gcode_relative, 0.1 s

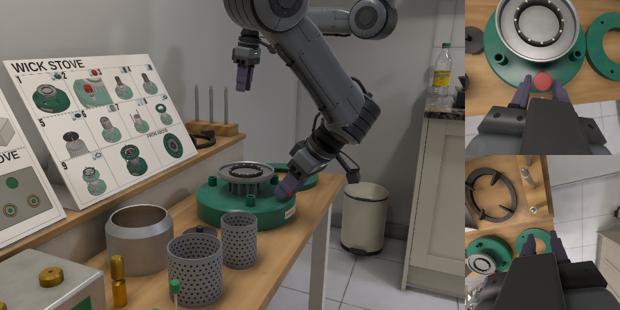R 469 -291 259, 14 1 -99, 7 -100 0, 32. L 183 25 73, 56 -10 -82, -16 -99 1, 45. Base. Camera -135 834 400, 48 -83 -27, -87 -50 0

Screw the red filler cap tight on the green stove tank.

T2 G91 G1 X0.6 Y-2.5 Z-0.4 A0.0 B0.0 C10.7 S44.9
